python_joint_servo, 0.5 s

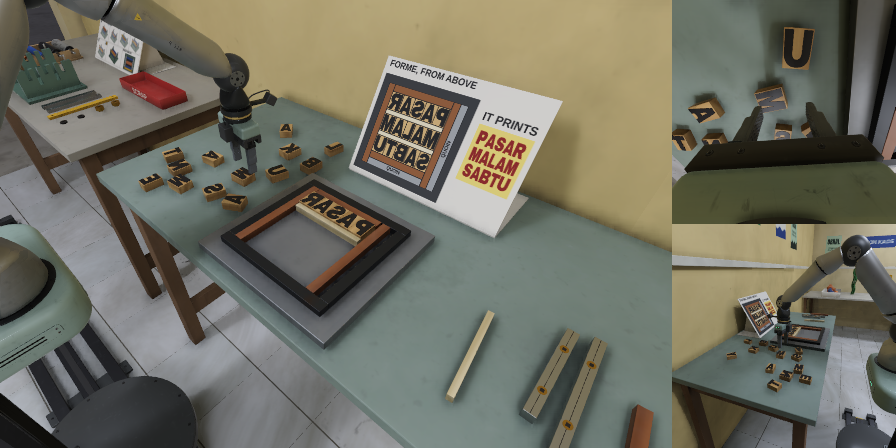R joints -12 35 -18 99 18 49 -8, 575 4 69, 0 5 -100, -12 -99 -5, 62. Torso joints 485. Base. Camera 113 -730 587, 55 51 -66, 67 -74 -1
arm.servo_j([-0.217, 0.618, -0.315, 1.720, 0.313, 0.852, -0.134])
arm.gripper.move(0.062)
torso.move(0.485)
base.move(0.000, 0.000, 0.000)

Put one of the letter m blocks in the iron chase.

arm.servo_j([-0.276, 0.644, -0.296, 1.711, 0.239, 0.819, -0.181])
